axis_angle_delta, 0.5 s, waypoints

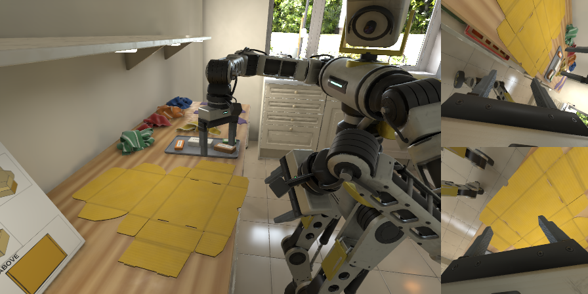R 439 41 184, 0 -1 -100, 74 67 -1, 97. L 320 283 172, 33 -57 -75, 16 -76 64, 73. Base. Camera 448 740 487, -2 -92 -40, -100 1 2

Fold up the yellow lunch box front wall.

right position: 3.9 0.1 -5.0; rotation: 0.03 -0.02 -1.00 17.4; gripper: 9.0
left position: -0.4 -2.1 -4.9; rotation: -0.87 -0.33 0.36 16.3; gripper: 5.9
base: 0.0 0.0 0.0
